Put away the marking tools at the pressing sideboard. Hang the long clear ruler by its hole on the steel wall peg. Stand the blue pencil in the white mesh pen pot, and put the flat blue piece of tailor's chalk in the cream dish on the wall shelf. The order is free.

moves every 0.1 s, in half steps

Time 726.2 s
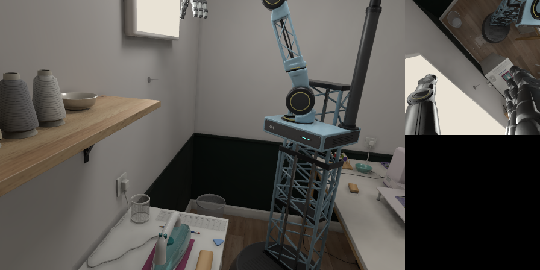C517 R485460655500600500556500417152t500408676i530590678m500590678r470590678e583439619

hold
R501508496500504500500t500503500i500497500m500497500r500497500
R500518487500510500500t500507500i500493500m500493500r500493500
R499536476500522500500t500510500i500490500m500490500r500490500
R500556463500532500500t500510499i500490499m500490499r500490499
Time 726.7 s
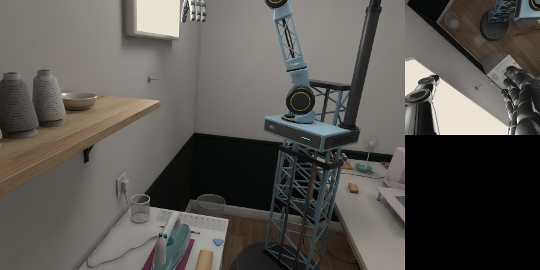C517 R484466651500600500545500411141t500416676i530581679m500581679r470581679e586438617

R500576450500542500500t500509499i500490499m500490499r500490499
R501588443500550500500t500508500i500490500m500490500r500490500
R499594439500554500500t500507500i500490500m500490500r500490500
R499596439499556502500t500507500i500489500m500489500r500489500
R499598439499556502500t500507500i500489500m500489500r500489500
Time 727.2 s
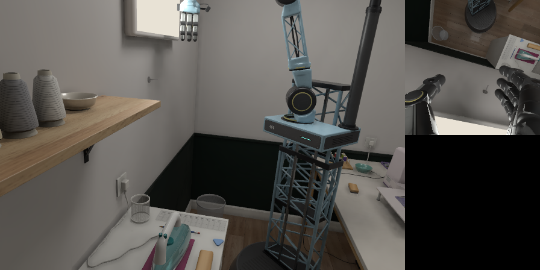C517 R484491636501600500498500400113t500428676i530565678m500565678r470565678e595434610

R501598438499556502500t500507499i500489500m500489500r500489500
R501598438500556500500t500508499i500489500m500489500r500489500
R501596438500556500500t500509500i500488500m500488500r500488500
R499596439499556502500t500509500i500488500m500488500r500488500
R499598439499556502500t500510500i500490500m500490500r500490500
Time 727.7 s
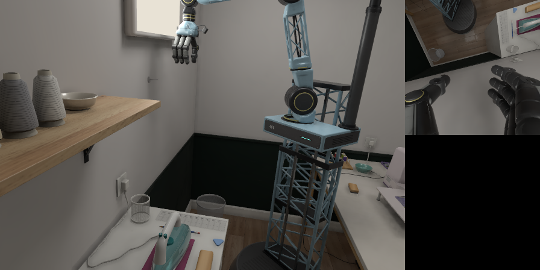C517 R484517619501600500447500415085t500439676i530547678m500547678r470547678e598433606

R499598439499556502500t500510500i500495500m500495500r500495500
R499598436499554502500t500510500i500497500m500497500r500497500
R499596436499554502500t500510500i500498500m500498500r500498500
R501598438500556500500t500501500i500499500m500499500r500499500
R499598439500556500500t500508499i500494499m500494499r500494499
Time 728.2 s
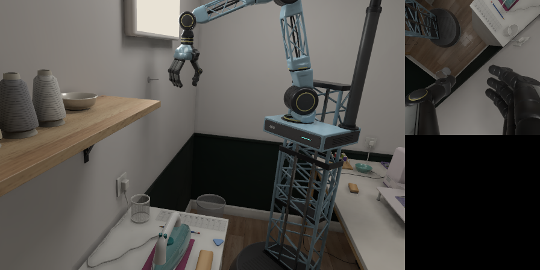C517 R484544602501600500412501453070t500450676i530543678m500543678r470543678e593435603

R499598439499556502500t500502500i500499500m500499500r500499500
R499598439499556502500t500505500
R501598438499556502500t500507499i500498500m500498500r500498500
R499598436499556502500t500502500i500501500m500501500r500501500
R499598439500556503500
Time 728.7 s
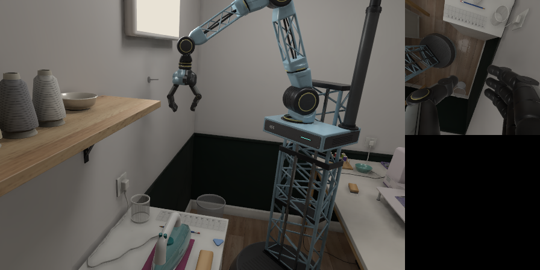C517 R483571585501600500400501504061t500456675i530541678m500541678r470541678e581439596

R499598439502556501500
R499598436499556502500
R499598436499556502500
R501598438499556502500
R499598439499554502500
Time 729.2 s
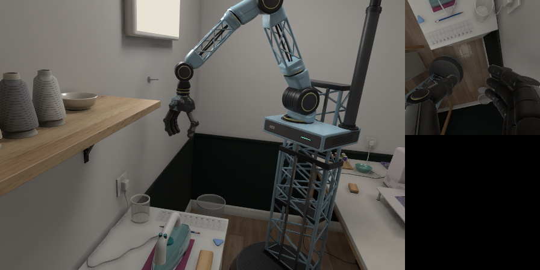C517 R483598569501600500416501554063t500455676i530542678m500542678r470542678e567447583

R499598439499554502500
R499598439499556502500e451550437
R499598436500556503500e453554434
R499598439502556501500
R501598438499556502500
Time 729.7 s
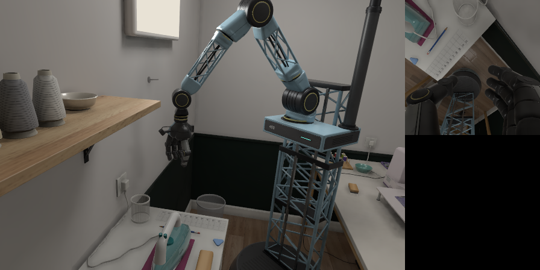C517 R483625552501600501455500589063t500455676i530542678m500542678r470542678e553462564

R499598436499556502500
R499598439499556502500
R499598439499554502500
R499596442500552503500
R500592450500544503500
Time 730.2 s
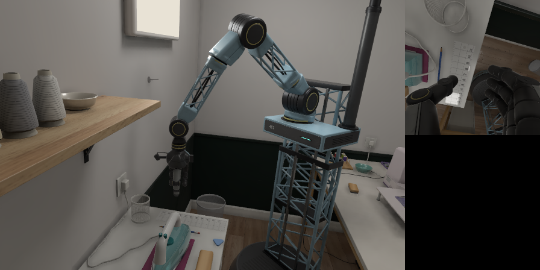C517 R483651536501600501504499600063t500455676i530542678m500542678r470542678e545482544

R501590462499534502500
R498578477499522502500
R499566489499510502500
R501546496499504502500
R501532498
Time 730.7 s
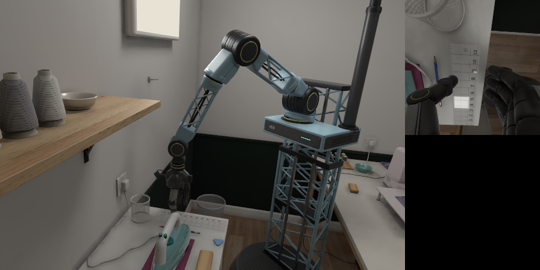C517 R483669531500600500519500598063t500455676i530542678m500542678r470542678e539498536

R500516500
hold
hold
hold
hold
R498500499
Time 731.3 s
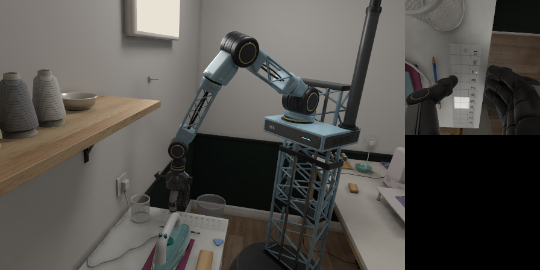C517 R483671531500600500519500598063t500455676i530542678m500542678r470542678e538499536

R498504496
R498506493
R499508492
R499506492
R499506492
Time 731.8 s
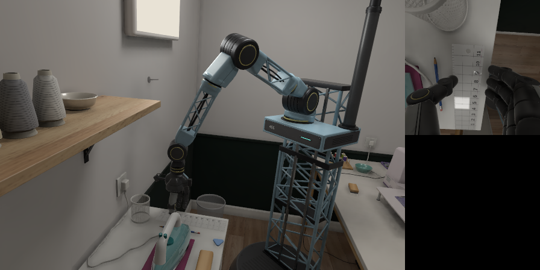C517 R482672529500600500519500598063t500455676i530542678m500542678r470542678e538501535

R496506492
R496508492
R499508492
R499508492
R500508494
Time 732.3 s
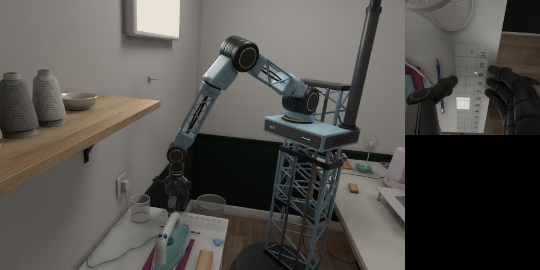C517 R482674527500600500519500598063t500455676i530542678m500542678r470542678e538504533

R500510497
R500510500
R500510500
R500510500
R500512500
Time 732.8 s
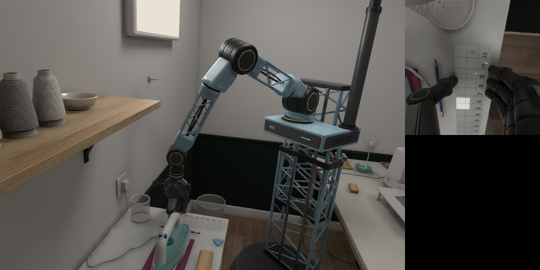C517 R482677527500600500519500598063t500455676i530542678m500542678r470542678e537506533

R500500500
hold
hold
hold
hold
hold
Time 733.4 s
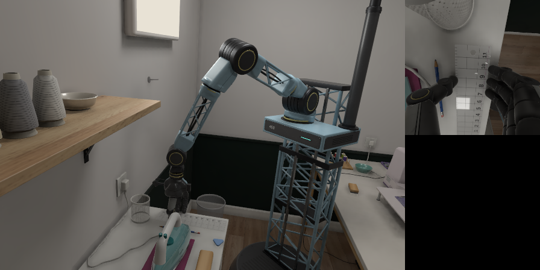C517 R482677527500600500519500598063t500455676i530542678m500542678r470542678e537506533

Rt500501500i500499500m500499500
Rt500504500i500496500m500496500r500496500
Rt500505500i500495500
Rt500505500m500495500r500495500
Rt500505500i500495500m500495500r500495500
Rt500505500i500495500m500495500r500495500
R500502500t500505500m500495500r500495500
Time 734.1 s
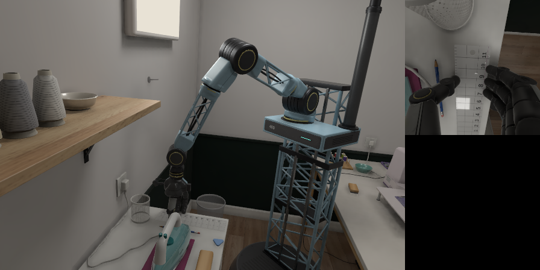C517 R482677527500600500519500598052t500461676i530536678m500536678r470536678e537506533

Rt500505500i500495500m500495500r500495500
R500504500t500501500i500495500m500495500r500495500
Rt500503499i500499500m500499500r500499500
Rt500516496i500493498m500493498r500493498
Rt500527492i500488497m500488497r500488497
R500502500t500533489i500484496m500484496r500484496
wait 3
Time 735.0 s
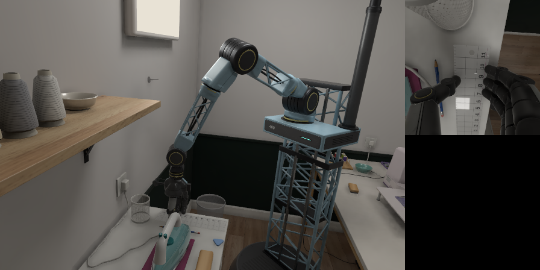C517 R482676527500600500519500598049t500462676i530534678m500534678r470534678e537506532

R500494500e499494502
R500484500e499482502
R500470500e499470502
R500458500e500460500
R500450500e502452501
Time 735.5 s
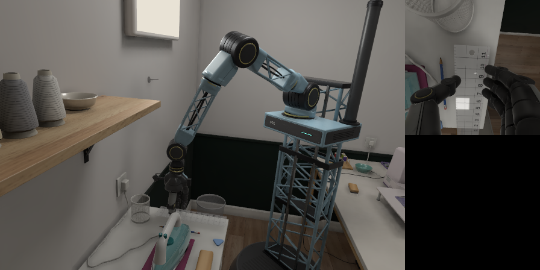C517 R481669527500600500519500598049t500462676i530534678m500534678r470534678e537500532

R500448500e502450501
R500452500e502454501
R500456500e502458501
R500460500e500462500
R500460500e500460500
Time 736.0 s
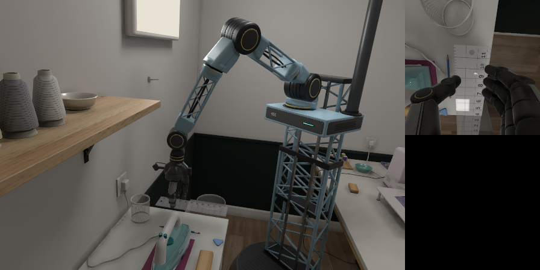C517 R481657527500600500519500598049t500462676i530534678m500534678r470534678e538487533

R500460500e498460499
R500458500e497460500
R500456500e499458502
R502460501e500460500
R502460501e500460500
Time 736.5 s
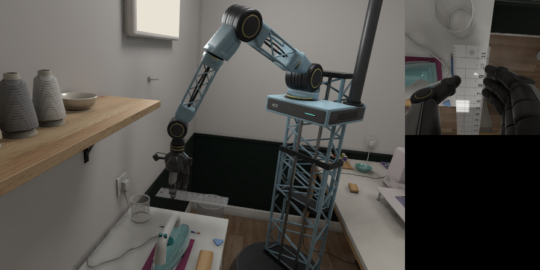C517 R482646527500600500519500598049t500462676i530534678m500534678r470534678e537476533

R500458500e500460500
R500458500e500460500
R500460500e499462502
R500464500e497464500
R500460500e500460500
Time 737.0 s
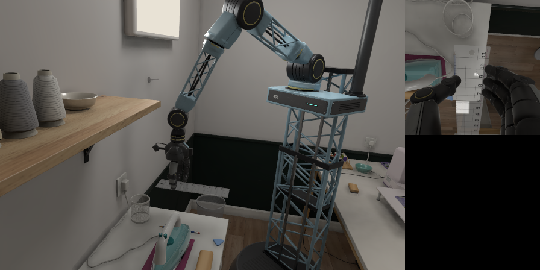C517 R482635527500600500519500598049t500462676i530534678m500534678r470534678e537466533

R500458500e500460500
R500460500e500460500
R500466500e496466499
R500476500e494474500
hold
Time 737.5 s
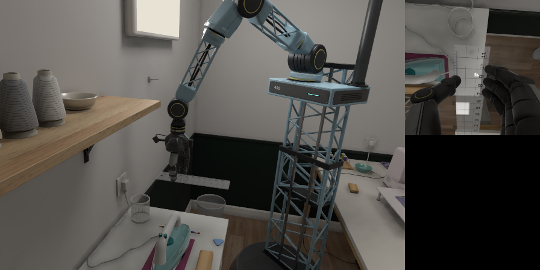C517 R481627527500600500519500598049t500462676i530534678m500534678r470534678e537456532

hold
hold
hold
hold
R499490510502500504500
R499480520502500510500
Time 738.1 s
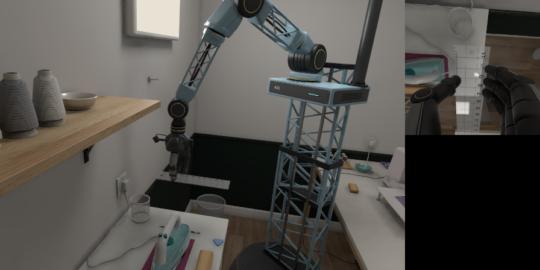C517 R481626528499600501519500598049t500462676i530534678m500534678r470534678e537455532

R499464536503500518500
R495452549504500527500
R494442560507500532500
R494438566509500536500
R496436567507500538500
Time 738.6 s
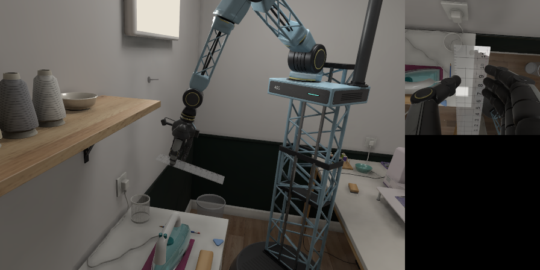C517 R479614541474596505519500598049t500462676i530534678m500534678r470534678e543440537

R496436570507500538500
R492438572509502539500
R491440569509502539500
R494440566509500539500e512478510
R493440567509500539500e509486502
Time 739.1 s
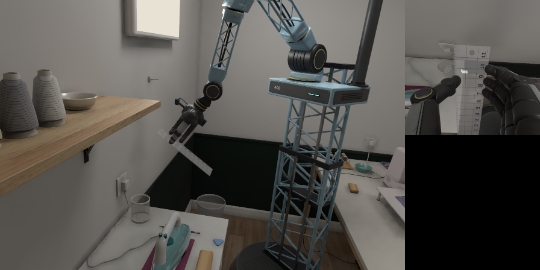C517 R477596559441580511519500598049t500462676i530534678m500534678r470534678e547429545

R493440570509500539500e503496500
R491442569508500541500e497504497
R491442569508500541500
R491442569508502541500
R490442568508502541500
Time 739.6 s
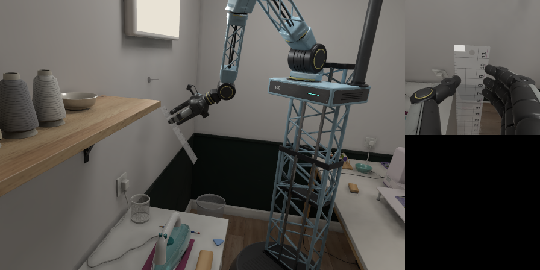C517 R474580578417554516519500598049t500462676i530534678m500534678r470534678e546429546

R489444569509502539500
R489444569509500539500
R489444572508500541500
R489444569508500541500e460558495
R486446566506500539500e459560496
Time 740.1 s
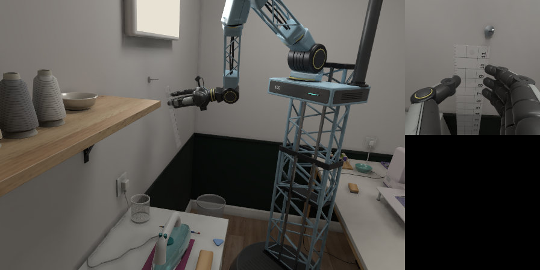C517 R471563597404521518519500598049t500462676i530535678m500534678r470534678e538439546

R478456557506500534500
R470468548505502525500
R463480534504502517500
R462490520502500510500
R468496510
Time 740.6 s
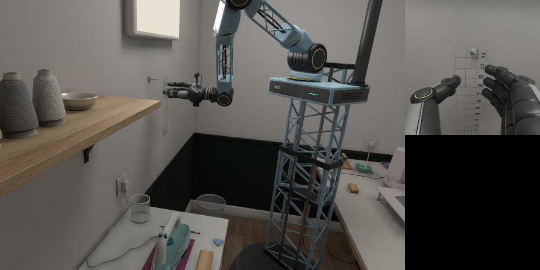C517 R463555608402501519519500598049t500462676i530534678m500534678r470534678e530447549

R478498505
hold
hold
hold
R500500500
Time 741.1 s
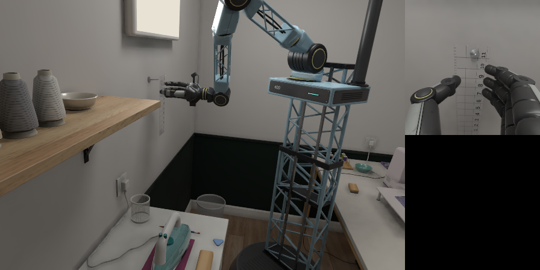C517 R460554608402501519519500598049t500462676i530534678m500534678r470534678e530447550

R499500502
R496502505
R493504505
R493504505
R493504505
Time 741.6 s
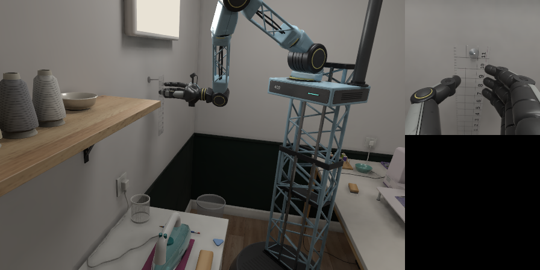C517 R459555609402501519519500598049t500462676i530534678m500534678r470534678e529448551

R492504506
R490504505499500502500
R490504505
R492504504
R493504505
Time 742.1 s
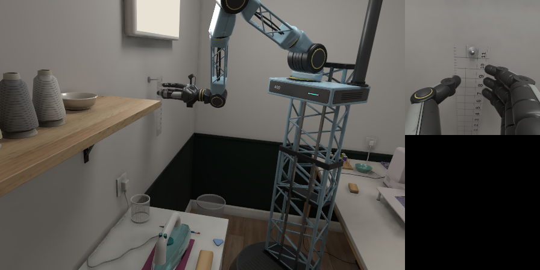C517 R456557611402500519519500598049t500462676i530534678m500534678r470534678e527450552

R493504505
R490502505
R489500504e501504496
R490500502
R490500499
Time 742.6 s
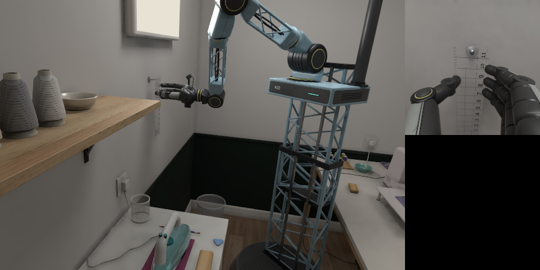C517 R454557611402500519519501598049t500462676i530534678m500534678r470534678e527451552

R490500502
R489500504
R489500504
R490500502
R490500502
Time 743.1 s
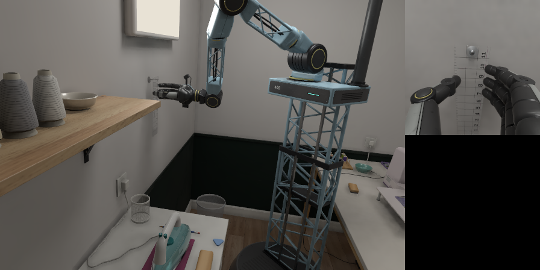C517 R451557612402500519519500598049t500462676i530534678m500534678r470534678e526451553

R489500504
R489500504
R490502502
R492504501
R492504501
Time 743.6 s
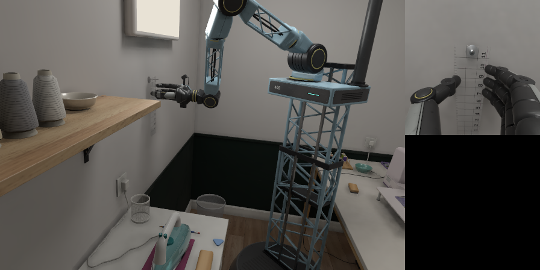C517 R448558613402500519519500598049t500462676i530534678m500534678r470534678e526452553

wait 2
R500498500
hold
Rt500526492i500490498m500484496r500490498
R500500500t500520496i500498501m500493500r500498501
Rt500495506i500534504m500516505r500535504
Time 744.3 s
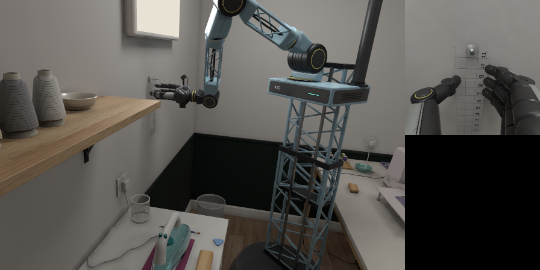C517 R447558613402500519519500598049t500463676i530536679m500536679r470536679e525452554

Rt500463506i500569492m500541503r500569492
Rt500443500i500580478m500548499r500580478
Rt500451495i500549481m500535496r500549481
Rt500471493i500521487m500520495r500521488
Ri500510492r500511491
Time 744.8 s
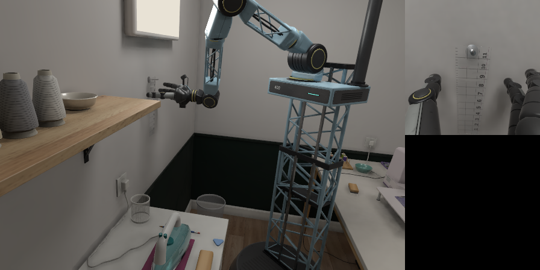C517 R448558613402500519519500598150t500413678i530616664m500586680r470616664e525452554

Ri500508494r500508493
Ri500507495
hold
hold
hold
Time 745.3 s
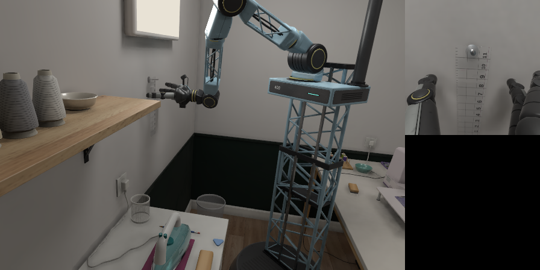C517 R448558613402500519519500598152t500407676i530625657m500590678r470624657e525452554

hold
hold
hold
hold
hold
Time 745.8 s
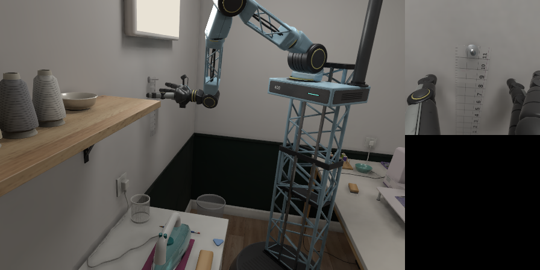C517 R448558613402500519519500598152t500407676i530625657m500590678r470624657e525452554

hold
hold
hold
hold
hold
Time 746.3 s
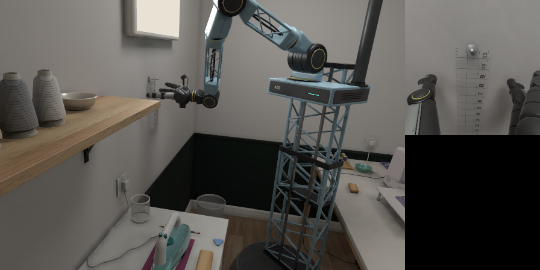C517 R448558613402500519519500598152t500407676i530625657m500590678r470624657e525452554

hold
R514500496t500502500m500498500
R531500492t500506500m500495500
R548508483500500497500t500508500m500492500
R557518473499502492500t500510500m500491500
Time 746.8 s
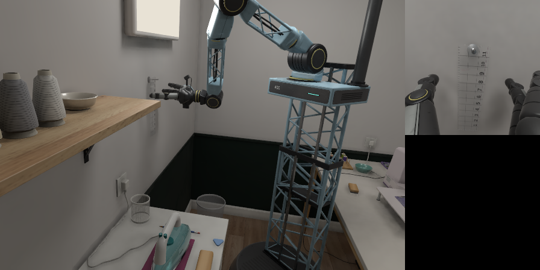C517 R453559611402501519519500598148t500413676i530625657m500584679r470624657e526452552

R554534454496504486500t500510499m500490499e523488467
R547550438493504478500t500509499m500490499e528484464
R533566423491504471500t500507499m500490499e532478469
R517576418490506465500t500506500m500490500e532472475
R511582415490506463500t500506500m500489500
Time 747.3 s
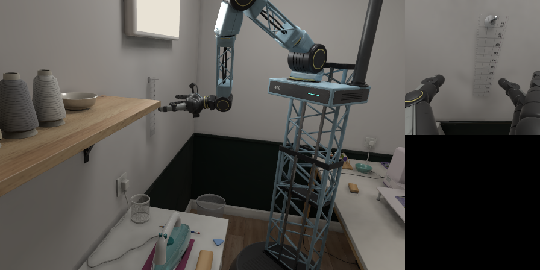C517 R464574594405523522523502597119t500426676i530625657m500568678r470624657e533448544

R508582413491506461500t500507500m500489500
R508582413490506460500t500508500m500488500
R508582413490506460500t500508500m500489501
R508582413488506461500t500509500m500488501
R508584413487506460500t500509500m500488495e509504484
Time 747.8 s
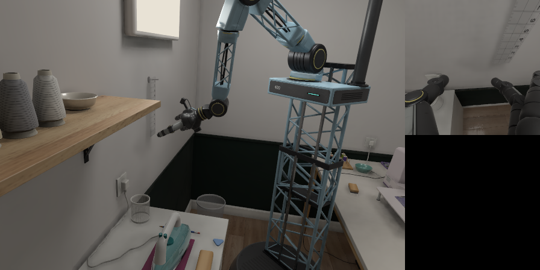C517 R467597571420555524530502595092t500436676i530625657m500551678r470624657e538445540

R508584413488506458500t500509500m500488489e506512481
R510582414490504460500t500509500m500489485e504518480
R507582414488504461500t500509500m500491487
R508580420490506463500t500509498m500491492
R505558439492504472500t500510493m500490497
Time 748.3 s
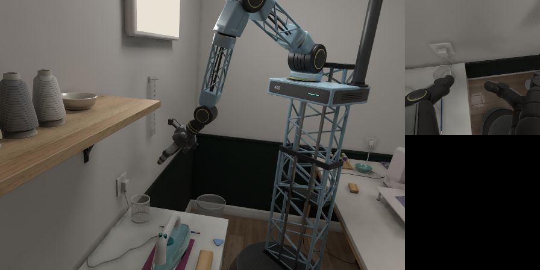C517 R470621548445581521536500593061t500448676i530625657m500533661r470624657e539453531

R505536460494502482500t500511488m500490499
R502524476496502486500t500511485m500495500
R501524480495502488500t500510488m500495500
R502524476496500489500t500509493m500496500
R504526474496500489500t500508497e547548429
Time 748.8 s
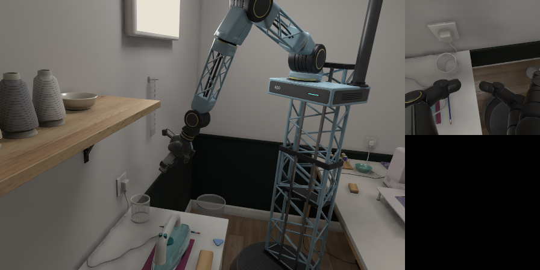C517 R471629539457588518538499593033t500466658i530625657m500523660r470624657e544461522

R504528474496502489500t500506500e572566403
R504528467496502486500t500505501e576576407
R500534460494502485500t500506501e561580425
R501536462497502485500t500505500e535566456
R502534467497502485500t500502500e514552478
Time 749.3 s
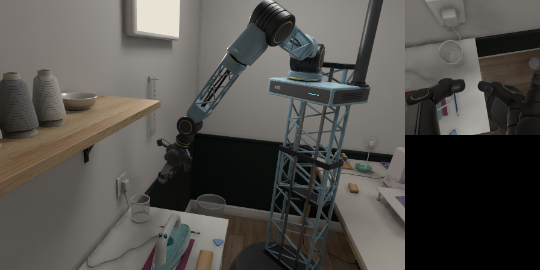C517 R472638530469594515540498592023t500474658i530625657m500521660r470624657e559479502

R502544460494504482500t500501498i500499501m500496498r500499502e508562481
R505564436491504474500t500501500i500500499m500499500r500501500
R507582424490504468500t500501500i500499500m500499500
R505586429490504468500t500502501i500501499m500502501
R504582443491504474500t500502500i500503497
